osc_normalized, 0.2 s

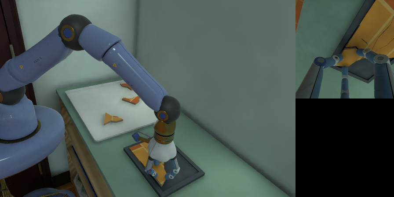R 426 -401 42, 2 1 -100, 100 5 2, 41, tips 0 -13 145, 37 20 146, -26 15 146. Base. Camera 83 -787 616, 50 71 -50, 84 -54 8

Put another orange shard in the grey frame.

[0.001, -0.001, -0.032, 0.000, 0.000, 0.000, 0.63, 0.000, 0.000, 0.000, 0.000, 0.000, 0.000, 0.000, 0.000, 0.000, 0.000, 0.000, 0.000]
